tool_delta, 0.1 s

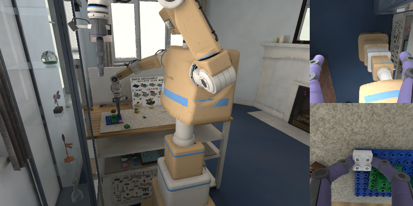R -310 602 1364, 0 100 -1, 30 -1 -95, 20, tips 0 -17 146, 0 20 147. L -176 95 586, -4 100 -1, -24 0 97, 126, tips 0 75 146, 0 -74 147. Base. Camera 641, 0 35 94, 100 1 0

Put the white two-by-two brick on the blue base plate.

R500501501500500500485t500511496i500483494 L500500500
